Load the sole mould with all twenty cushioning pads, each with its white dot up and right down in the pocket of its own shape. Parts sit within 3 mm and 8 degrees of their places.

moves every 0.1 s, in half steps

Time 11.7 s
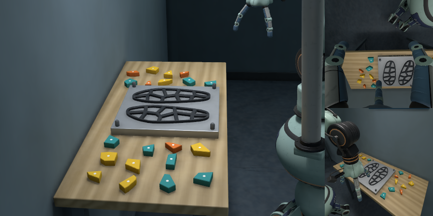C528 R592620642500600500437500422142t500418647i571541647m429541647e616529563

Rt500501500i499500500m501500500
R500510500t500512500i490494500m510494500
R500524500
R500532500t500510499i491495499m509495499
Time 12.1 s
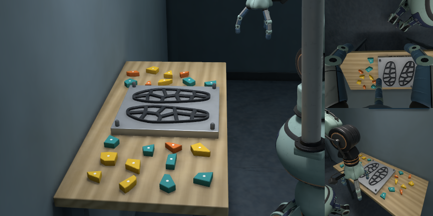C528 R592623642500600500437500422128t500428647i562536647m438536647e615529564

R500534500t500507499i491495499m509495499
R500524500t500506500i490495500m510495500
R500510500t500505500i490494500m510494500
Rt500506500i489494500m511494500
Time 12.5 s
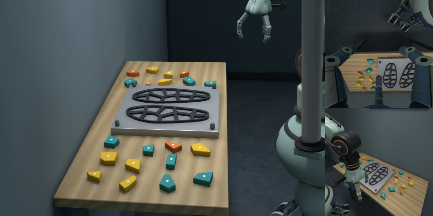C528 R592628642500600500437500422102t500437647i550529647m450529647e615529565

Rt500507500i490494500m510494500
Rt500508500i490494500m510494500
Rt500509500i490494500m510494500
Rt500509500i490494500m510494500
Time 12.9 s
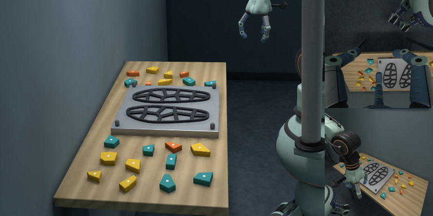C528 R592628642500600500437500422080t500446646i539523647m461523647e615529565

Rt500509500i490494500m510494500
Rt500512500i490494500m510494500 B500500502
Rt500512500i496497500m504497500 B502502509
Rt500512500i496497500m504497500 B505504522
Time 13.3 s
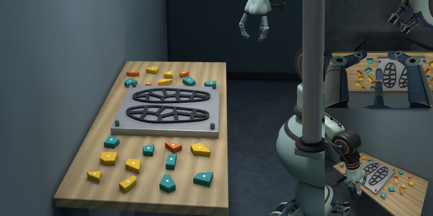C528 R590628641500600500439500421052t500462647i528516647m472516647e614529565

Rt500511500i497498500m503498500 B507507537
Rt500504499i491495498m509495498 B509510550
Rt500500501i499500500m501500500 B511512561
Rt500507498i492496497m508496497 B513513568
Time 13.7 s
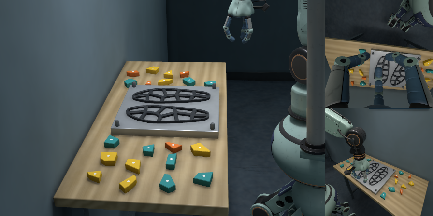C528 R574628636500600500450500414040t500468646i523513646m478513646e608529564

Rt500501500i502502501m498502501 B514514572
Rt500502500 B514515574
B513515572
B512514568
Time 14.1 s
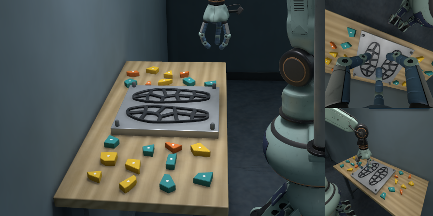C528 R550628622500600500470500405040t500471646i524514647m476514647e599529559

Ri501500500m499500500 B511512561
B510510552
B508507541
B505505527
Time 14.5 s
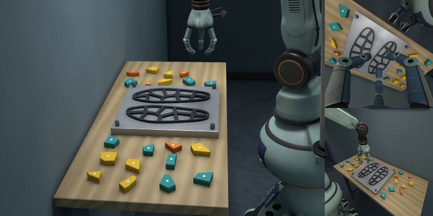C528 R533628608500600500486500401041t500472646i525514647m475514647e593529555

B502502513
hold
hold
hold
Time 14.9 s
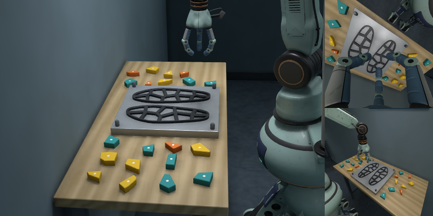C528 R533628607500600500488500401041t500472646i525514647m475514647e593529554

hold
R494506487500506500500
R486512473500512500500
R472522448500522500500
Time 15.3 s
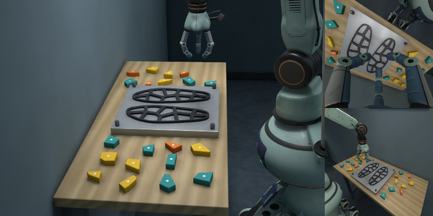C528 R531629603500600500481500402041t500472646i525514647m475514647e593529554

R457530425500532500500
R447540403500540500500
R441546392501546502500
R440552386499550502500
